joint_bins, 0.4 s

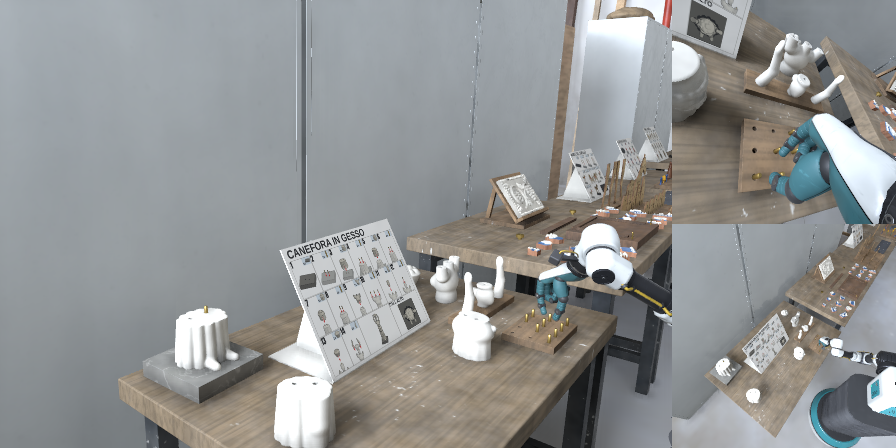R joints 0 28 131 -3 -102 58, 382 -378 91, 1 1 -100, 65 -76 0, 13, tips 15 27 124, 16 67 125, 7 44 74, -10 40 66, -22 39 59. Torso joints 256. Base. Camera 464 955 585, 32 -92 -22, -94 -33 1

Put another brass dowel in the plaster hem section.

118 104 110 105 155 120 33 128 128 128 128 128 128 128 128 128 128 128 128 128 128 128 128 128 128 128
